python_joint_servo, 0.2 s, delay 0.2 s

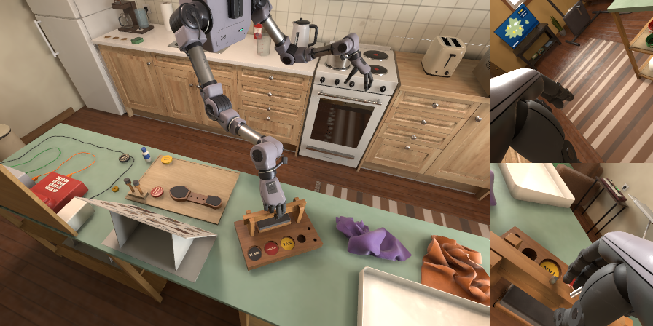R joints 31 12 56 -10 -54 34, 640 -440 138, 3 -2 -100, 83 -56 3, 32, tips 15 24 125, 23 71 125, 5 71 126, -11 40 66, -27 38 59. L joints 24 25 91 25 -78 0, 592 425 256, 0 0 -100, -100 0 0, 96, tips 15 12 123, 26 -105 124, 5 -106 125, -16 -106 122, -40 -102 103. Torso joints 757. Base. Camera 856 -889 892, -43 54 -72, 79 62 -1
right.servo_j([0.545, 0.206, 0.986, -0.182, -0.950, 0.598])
right.gripper.move(0.032)
right.move_thumb(0.015, 0.024, 0.125)
right.move_index(0.023, 0.071, 0.125)
right.move_middle(0.005, 0.071, 0.126)
right.move_ring(-0.011, 0.040, 0.066)
right.move_little(-0.027, 0.038, 0.059)
left.servo_j([0.421, 0.430, 1.585, 0.430, -1.358, 0.007])
left.gripper.move(0.096)
left.move_thumb(0.015, 0.012, 0.123)
left.move_index(0.026, -0.105, 0.124)
left.move_middle(0.005, -0.106, 0.125)
left.move_ring(-0.016, -0.106, 0.122)
left.move_little(-0.040, -0.102, 0.103)
torso.move(0.757)
base.move(0.000, 0.000, 0.000)

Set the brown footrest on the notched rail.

right.servo_j([0.424, 0.357, 1.392, 0.162, -1.181, 0.282])
right.move_thumb(0.015, 0.023, 0.125)
right.move_ring(-0.011, 0.040, 0.065)
left.servo_j([0.419, 0.430, 1.587, 0.429, -1.358, 0.008])
